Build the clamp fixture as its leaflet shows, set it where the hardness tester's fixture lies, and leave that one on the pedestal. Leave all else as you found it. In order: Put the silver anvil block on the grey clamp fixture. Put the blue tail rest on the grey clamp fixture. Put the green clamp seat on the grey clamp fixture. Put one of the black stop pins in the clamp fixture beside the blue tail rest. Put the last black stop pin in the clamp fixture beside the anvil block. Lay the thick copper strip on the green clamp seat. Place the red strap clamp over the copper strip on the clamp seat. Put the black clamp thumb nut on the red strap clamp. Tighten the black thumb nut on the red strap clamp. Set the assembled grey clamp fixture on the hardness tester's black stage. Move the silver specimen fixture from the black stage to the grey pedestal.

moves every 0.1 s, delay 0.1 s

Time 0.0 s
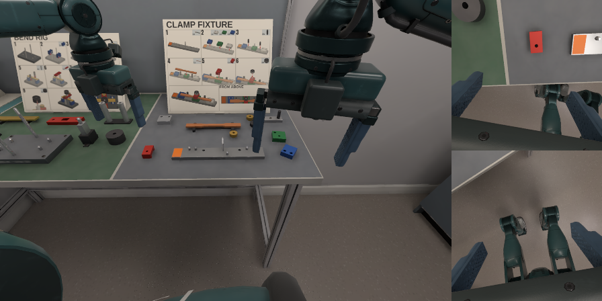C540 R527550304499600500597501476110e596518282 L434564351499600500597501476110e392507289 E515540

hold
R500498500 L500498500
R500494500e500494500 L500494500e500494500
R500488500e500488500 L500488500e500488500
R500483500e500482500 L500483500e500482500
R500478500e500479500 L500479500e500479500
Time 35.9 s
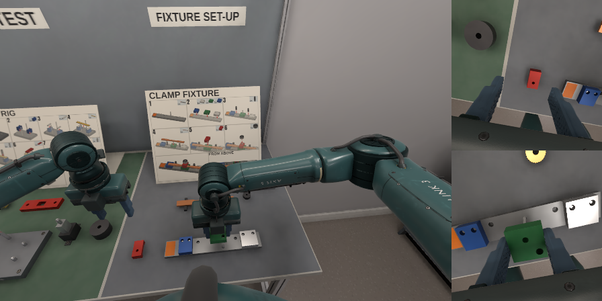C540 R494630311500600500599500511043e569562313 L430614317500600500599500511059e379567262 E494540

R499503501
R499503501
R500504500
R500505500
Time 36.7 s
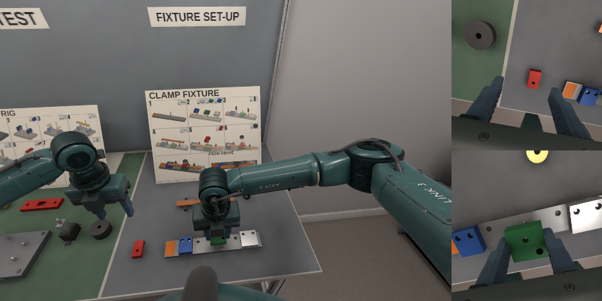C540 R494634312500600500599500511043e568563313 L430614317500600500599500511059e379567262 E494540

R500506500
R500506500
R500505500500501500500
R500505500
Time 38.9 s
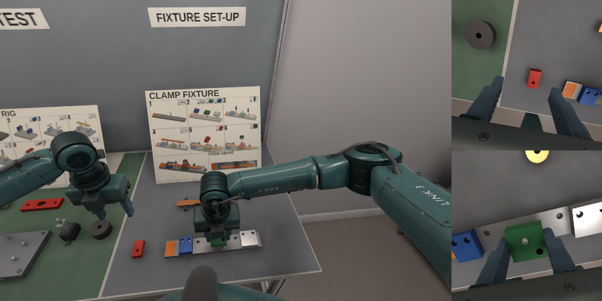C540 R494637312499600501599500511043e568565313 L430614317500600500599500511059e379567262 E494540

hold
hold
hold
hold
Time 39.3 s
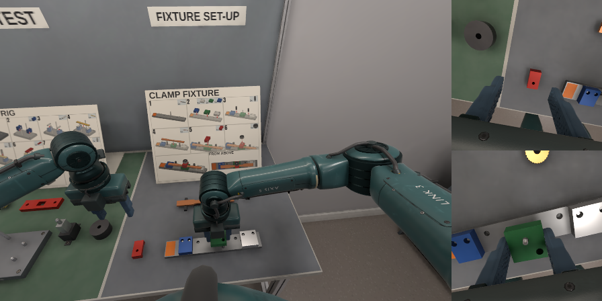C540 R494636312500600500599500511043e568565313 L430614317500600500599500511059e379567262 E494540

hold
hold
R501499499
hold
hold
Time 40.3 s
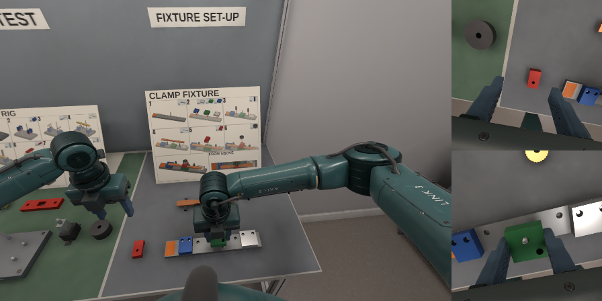C540 R494637312500600501599500511043e568565313 L430614317500600500599500511059e379567262 E494540

hold
hold
hold
hold
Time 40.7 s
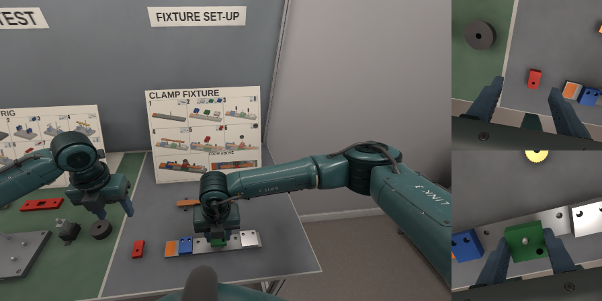C540 R494636312500600500599500511043e568565313 L430614317500600500599500511059e379567262 E494540

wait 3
R500499501
hold
R500500501
R500502500
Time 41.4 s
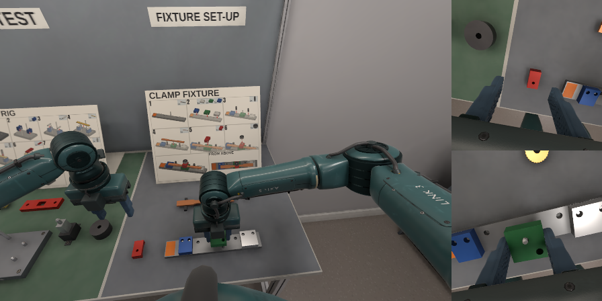C540 R494636312500600500599500511043e568565313 L430614317500600500599500511059e379567262 E494540

R500505500
R500507500
R500509500
R500500500
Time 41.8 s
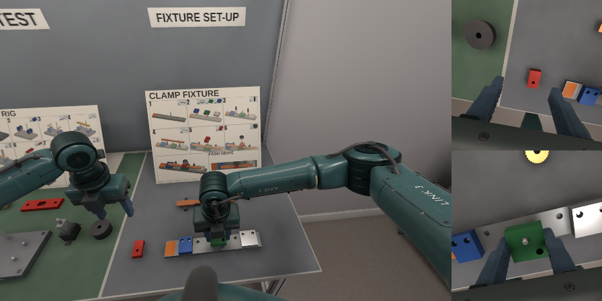C540 R494637313500600501599500511043e568565313 L430614317500600500599500511059e379567262 E494540

hold
hold
hold
hold
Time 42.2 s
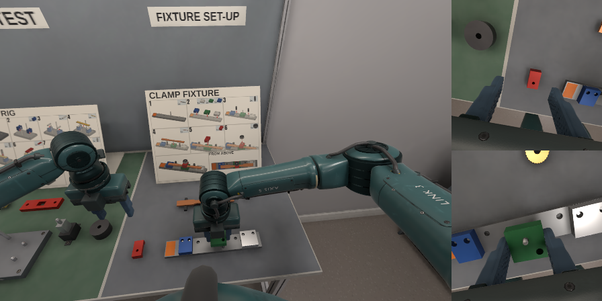C540 R494636312500600500599500511043e568565313 L430614317500600500599500511059e379567262 E494540

hold
hold
R500499499
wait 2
R500501500
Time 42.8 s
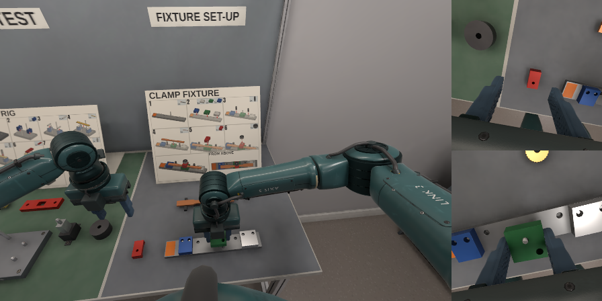C540 R494636312500600500599500511043e568565313 L430614317500600500599500511059e379567262 E494540

R500504500
R500506500
R500506500
R500506500
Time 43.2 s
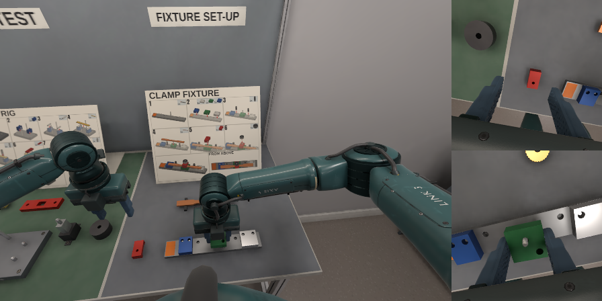C540 R494638312500600500599500511043e568566312 L430614317500600500599500511059e379567262 E494540

R500506500
R500506500
R500506500
R500506500
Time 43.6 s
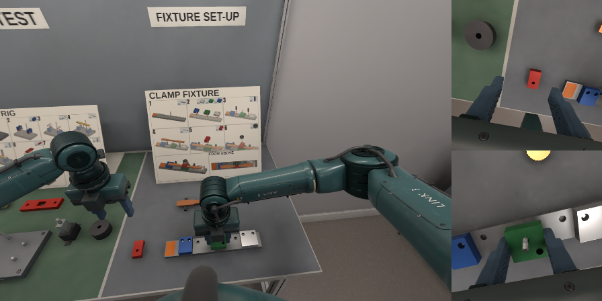C540 R494641312500600500599500511043e567567312 L430614317500600500599500511059e379567262 E494540

R500505500
R500505500
R500506500
R500506500
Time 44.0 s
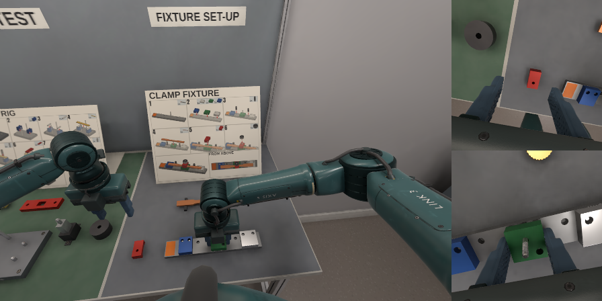C540 R494643312500600500599500511043e567568312 L430614317500600500599500511059e379567262 E494540

hold
hold
R500500500500500500500
hold
hold
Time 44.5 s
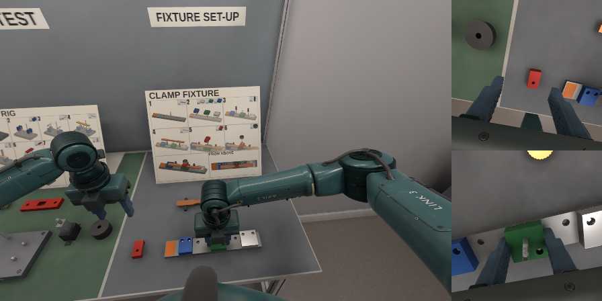C540 R494643312499600500599501511043e567568311 L430614317500600500599500511059e379567262 E494540

hold
R500500500500500500514
R500500500500500500512
hold
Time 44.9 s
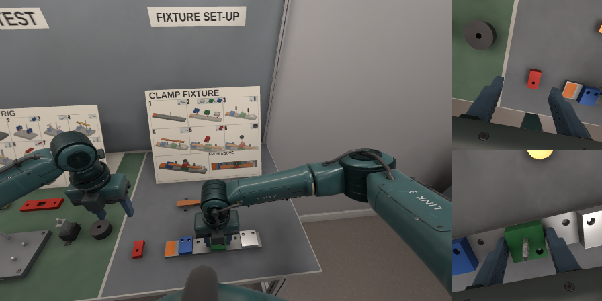C540 R494643312499600500599501511055e567568311 L430614317500600500599500511059e379567262 E494540

hold
hold
R500495500
R501488501500500499479
R509480513
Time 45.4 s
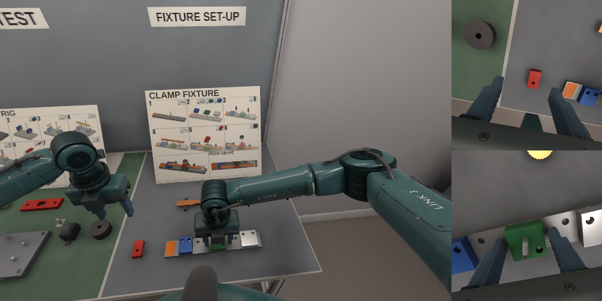C540 R494642312500600500599500511051e567568312 L430614317500600500599500511059e379567262 E494540

R518477528
R531481546500500499500
R533488551
R534492555499500500500
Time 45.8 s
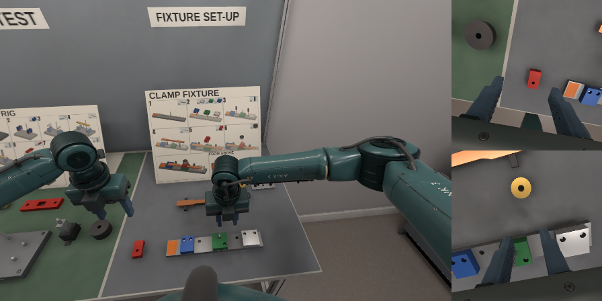C540 R502634325500600500599500511034e573562313 L430614317500600500599500511059e379567262 E494540

R533493555
R534493556
R535493555
R533494553
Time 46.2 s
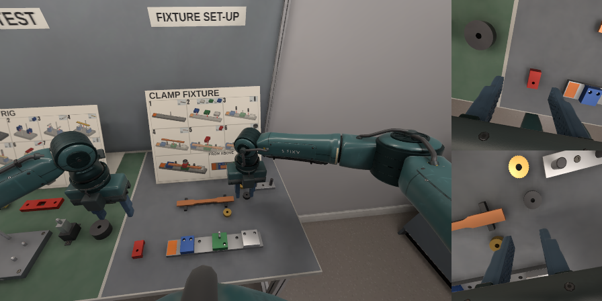C540 R516631349500600499599500511034e579558312 L430614317500600500599500511059e379567262 E494540

R531496550500500501500
R522501536
R513507521
R504508508
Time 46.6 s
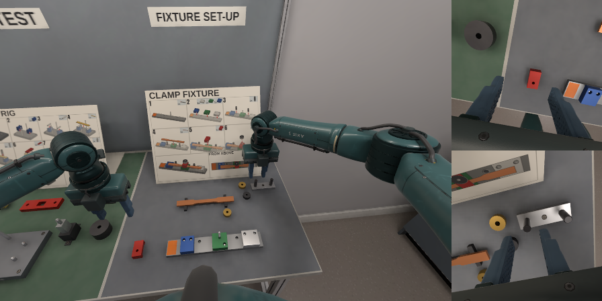C540 R528631367499600499599501511034e576558313 L430614317500600500599500511059e379567262 E494540

R501504502
hold
hold
R498508497500500499494
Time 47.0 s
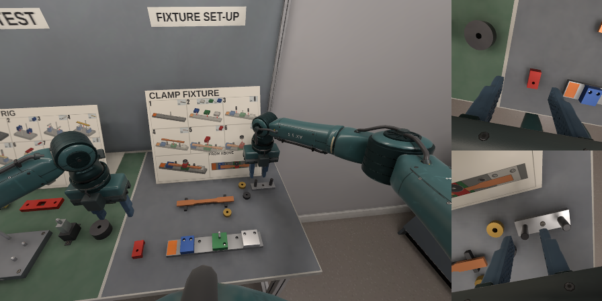C540 R528632368500600500599500511034e576558313 L430614317500600500599500511059e379567262 E494540

R496516495
R497521496
R499519499
R500512500
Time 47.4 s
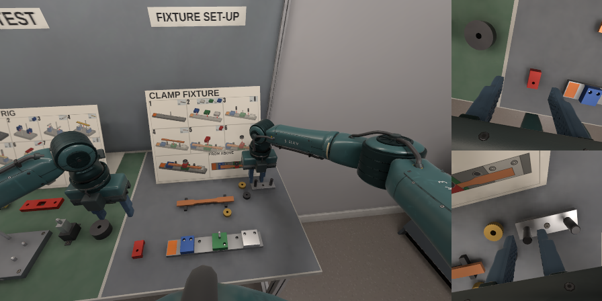C540 R527638367501600499599499511028e575561313 L430614317500600500599500511059e379567262 E494540

hold
R500500500
R500500500501500500472
hold
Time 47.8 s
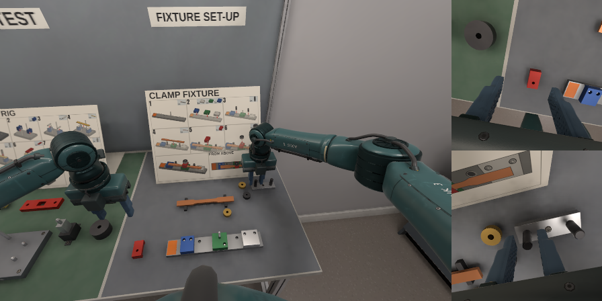C540 R527640367501600500599499511023e574562312 L430614317500600500599500511059e379567262 E494540

R500500500500500500500
hold
hold
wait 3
R500493500
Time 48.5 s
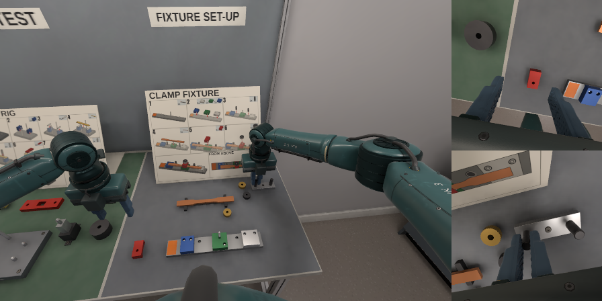C540 R527640367501600500599499511011e574562312 L430614317500600500599500511059e379567262 E494540

R498484498
R490476489
R480476478
R469484466
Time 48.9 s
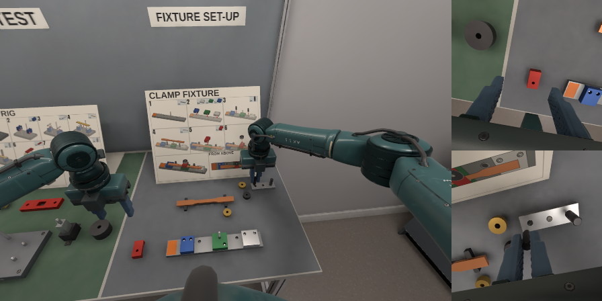C540 R523632362500600500599500511011e577558313 L430614317500600500599500511059e379567262 E494540

R462495459
R459502454
R458503454
R458503454500500500500
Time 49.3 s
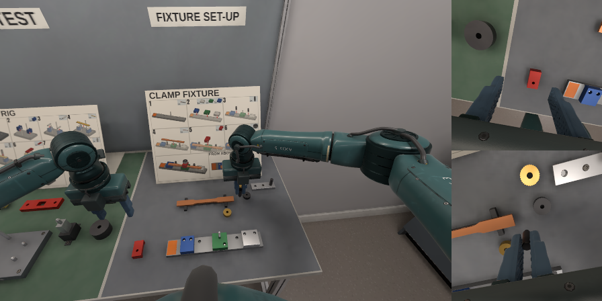C540 R507631344500600500599500511011e574559313 L430614317500600500599500511059e379567262 E494540

R459503454
R459502455
R459502455
R460503456
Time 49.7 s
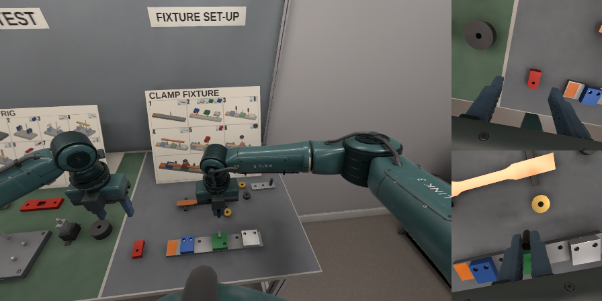C540 R490632324500600500599500511011e563561314 L430614317500600500599500511059e379567262 E494540

R465504462
R477507475
R488510487
R496508495500500500500
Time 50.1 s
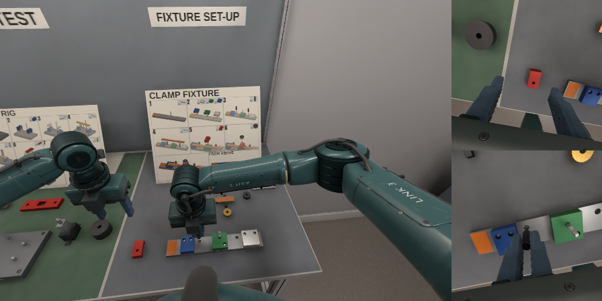C540 R479635313500600500599500511011e553565313 L430614317500600500599500511059e379567262 E494540

R499503499
hold
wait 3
R501501501
R502503503
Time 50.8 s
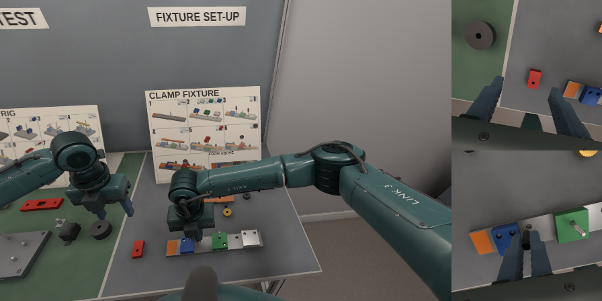C540 R479636312500600500599500511011e553565313 L430614317500600500599500511059e379567262 E494540

R503505504
R503505503
R501505501
R500506500
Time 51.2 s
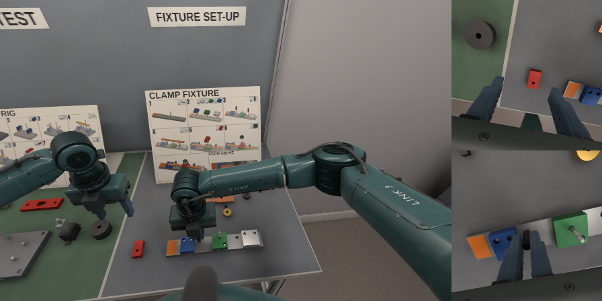C540 R480638314500600500599500511011e554566313 L430614317500600500599500511059e379567262 E494540

R500506499
R500506500501500500500
R500506501
hold
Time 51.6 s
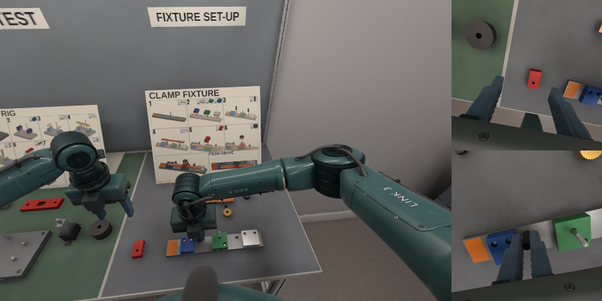C540 R480640313500600500599500511011e553567313 L430614317500600500599500511059e379567262 E494540

hold
hold
R500500500
hold
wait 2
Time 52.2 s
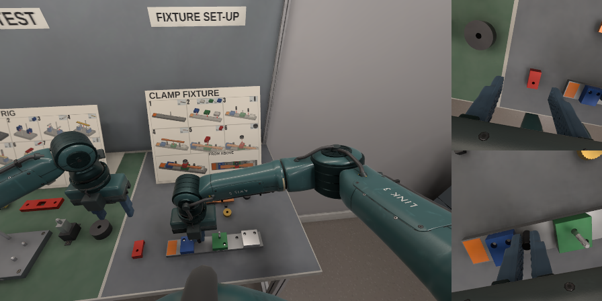C540 R480640313500600500599500511011e553567313 L430614317500600500599500511059e379567262 E494540

R500500501500500500514
R500500501500500500512
hold
hold
hold
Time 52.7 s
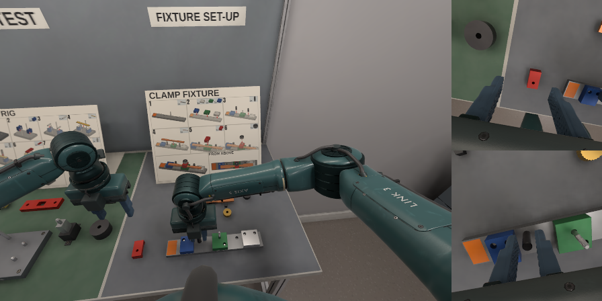C540 R480640313500600500599500511023e553567313 L430614317500600500599500511059e379567262 E494540

R500493500
R502485501500500500511
R514479512
R529478525
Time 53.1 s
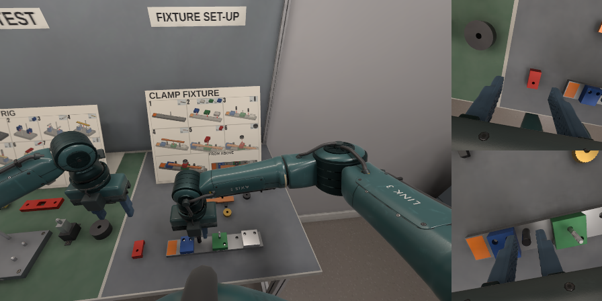C540 R482635315500600500599500511034e556564314 L430614317500600500599500511059e379567262 E494540

R542484537
R548492541
R551497544
R551498545
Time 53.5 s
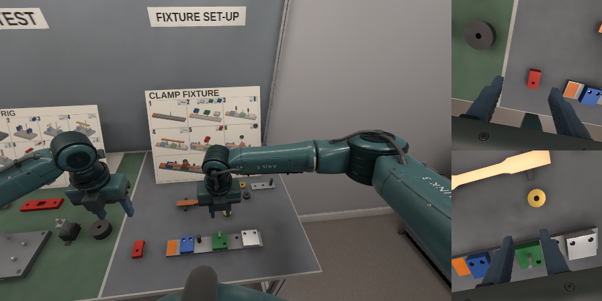C540 R501631332500600501599500511034e572559314 L430614317500600500599500511059e379567262 E494540

R552498545499500500500
R551498544
R551498544
R551498544
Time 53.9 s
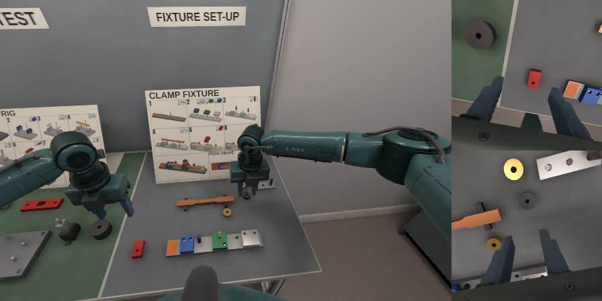C540 R522630351500600500599500511034e583556311 L430614317500600500599500511059e379567262 E494540

R549499542
R546500540
R532504528
R518508516500500500500
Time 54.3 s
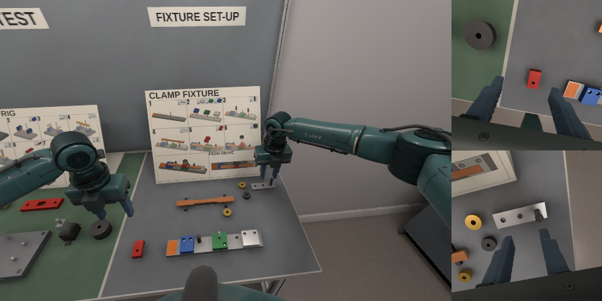C540 R540630367500600500599500511034e586556310 L430614317500600500599500511059e379567262 E494540

R506508506
hold
R500501500501500500500
hold
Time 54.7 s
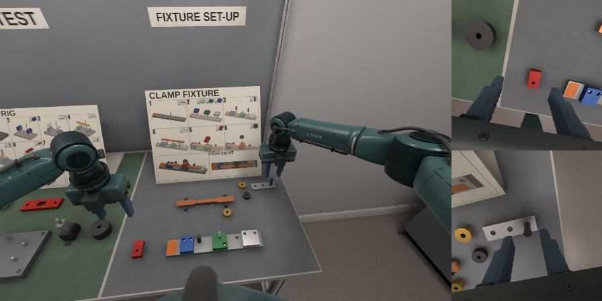C540 R542632369500600500599500511034e585557310 L430614317500600500599500511059e379567262 E494540

hold
R500508500500500500495
R500516500
R500521499
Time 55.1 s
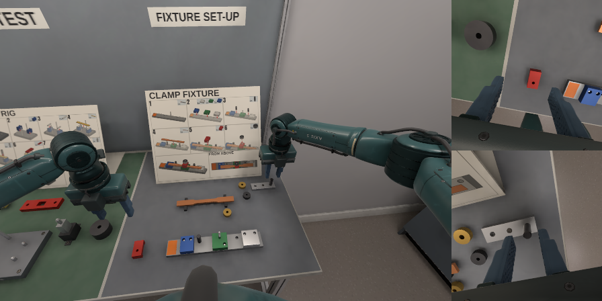C540 R542634369500600500599500511029e585558310 L430614317500600500599500511059e379567262 E494540

R500518500
R500512500
hold
hold
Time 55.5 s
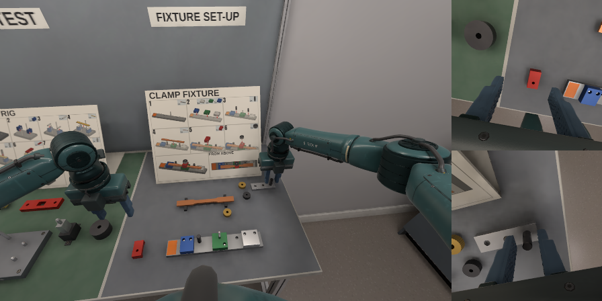C540 R542640369500600500599500511029e583561310 L430614317500600500599500511059e379567262 E494540

R500500500500500500471
hold
hold
hold
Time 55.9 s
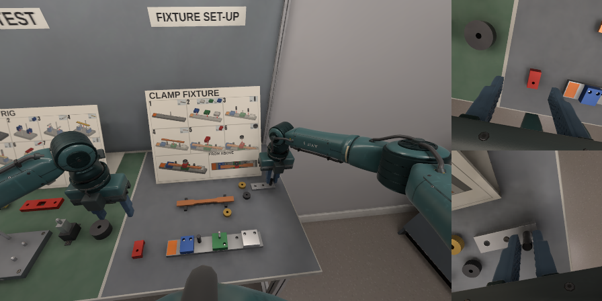C540 R542640369500600500599500511012e583561310 L430614317500600500599500511059e379567262 E494540

hold
hold
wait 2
R500491500
R499482498
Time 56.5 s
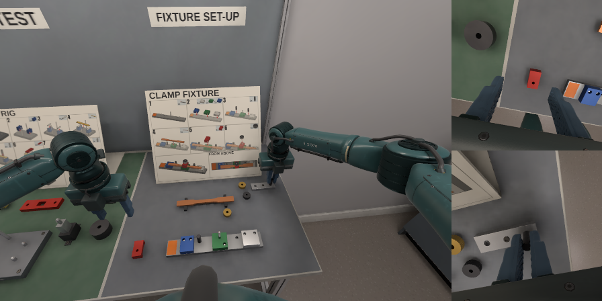C540 R542639369500600500599500511011e583561310 L430614317500600500599500511059e379567262 E494540

R492473488
R483471474
R473481460
R467494451
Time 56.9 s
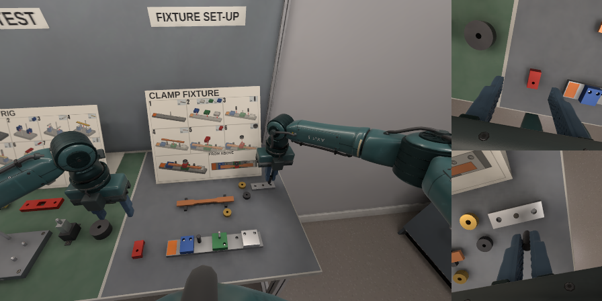C540 R535629359500600501599500511011e589556309 L430614317500600500599500511059e379567262 E494540

R464502447
R463503446
R463504445
R463504445
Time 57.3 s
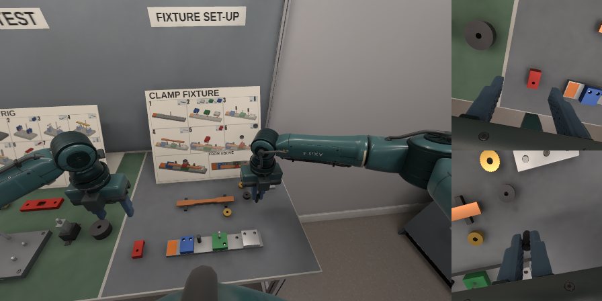C540 R523630339500600500599500511011e590556308 L430614317500600500599500511059e379567262 E494540

R465505448500500500500
R469507454
R479512470
R490515487
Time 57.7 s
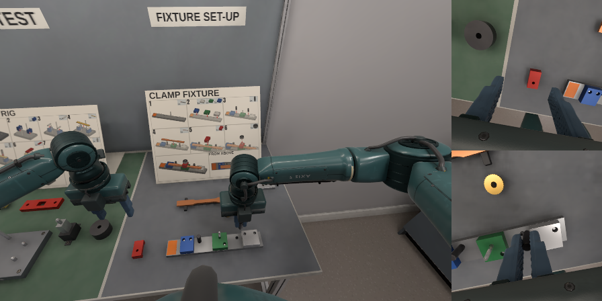C540 R509632318500600500599500511011e583560310 L430614317500600500599500511059e379567262 E494540

R498511497
hold
hold
hold
hold
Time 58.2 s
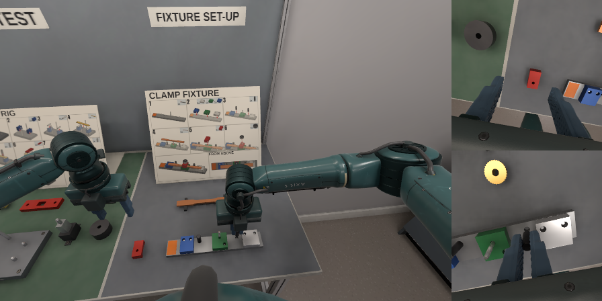C540 R508636316500600500599500511011e581563310 L430614317500600500599500511059e379567262 E494540

R500502500
R500505500500500499500
R500506500
R500506500
R500506500
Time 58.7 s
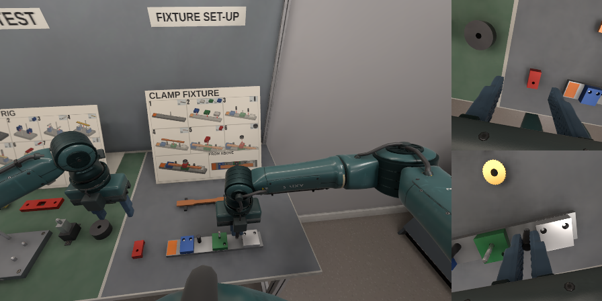C540 R508637317501600500599499511011e580564310 L430614317500600500599500511059e379567262 E494540

R500506500
R500506500
R500506500
R500504500
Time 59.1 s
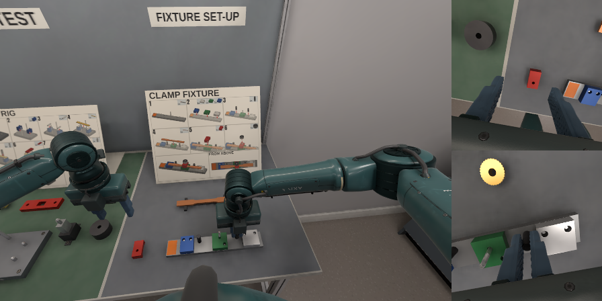C540 R508640317500600500599500511011e580565310 L430614317500600500599500511059e379567262 E494540

hold
hold
R500500500
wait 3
R500500501500500500514 L506502504500506500479
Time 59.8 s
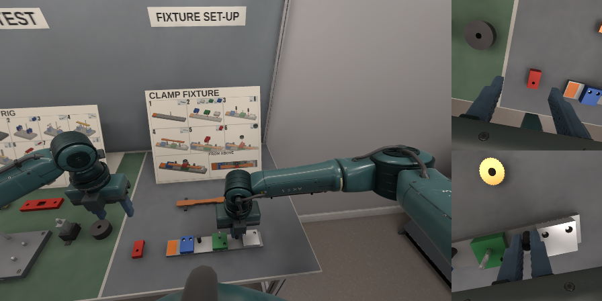C540 R508640316500600500599500511011e580565310 L430614317500600500599500511059e379567262 E494540

R500499501500500500512 L514505509500513500500
R500494500 L526510517500523500500
R502486500500500500537 L536514524500532500500
R513475503 L543517529501539500500
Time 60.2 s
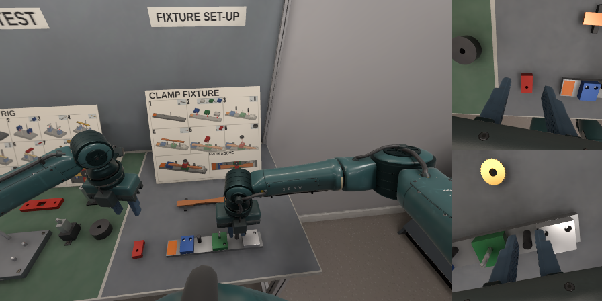C540 R508638317501600500599499511029e581564310 L439618323500600500598500480038e386570271 E494540

R526467508 L545519530501542500500
R541468513 L545518530501542500500
R550474515 L545518530500541499500
R556477516 L545518531500542499500
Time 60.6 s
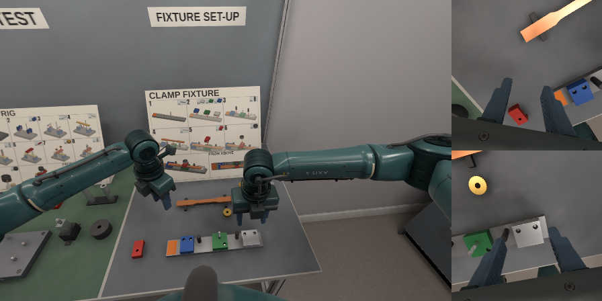C540 R523625322500600500599500511060e595555306 L458626336500600499570500428038e403573285 E494540

R556478516 L545518530501542499500
R553479516 L541517527502540500500e544495523
R548481515 L535516523501536500500
R536486511 L523515516501523500500
